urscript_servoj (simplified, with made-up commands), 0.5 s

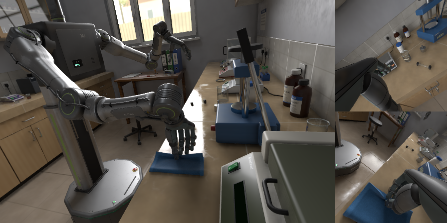R joints 48 26 48 54 -100 -92, 732 -345 27, 1 -11 -99, -5 99 -11, 0, tips 19 42 149, 25 57 142, 6 54 139, -15 65 145, -33 68 130. L joints 32 49 125 49 -108 35, 591 391 269, 0 0 -100, -100 0 0, 114, tips 18 13 147, 25 -124 148, 5 -124 149, -15 -125 145, -33 -123 122. Torso joints 751. Camera 903 -858 409, -31 87 -37, 95 29 -13
right: servoj([0.8439, 0.4470, 0.8292, 0.9413, -1.7398, -1.6063])
right: rq_move(255)
right: set_thumb([0.019, 0.042, 0.149])
right: set_index([0.025, 0.057, 0.142])
right: set_middle([0.006, 0.054, 0.139])
right: set_ring([-0.015, 0.065, 0.145])
right: set_little([-0.033, 0.068, 0.130])
left: servoj([0.5616, 0.8606, 2.1776, 0.8488, -1.8839, 0.6038])
left: rq_move(0)
left: set_thumb([0.018, 0.013, 0.147])
left: set_index([0.025, -0.124, 0.148])
left: set_middle([0.005, -0.124, 0.149])
left: set_ring([-0.015, -0.125, 0.145])
left: set_little([-0.033, -0.123, 0.122])
set_torso([0.751])

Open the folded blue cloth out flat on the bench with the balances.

right: servoj([0.8024, 0.4087, 1.0555, 0.6416, -1.8131, -1.5236])
right: set_thumb([0.020, 0.060, 0.143])
right: set_index([0.024, 0.052, 0.141])
right: set_middle([0.006, 0.053, 0.138])
left: servoj([0.5621, 0.8597, 2.1777, 0.8481, -1.8849, 0.6035])
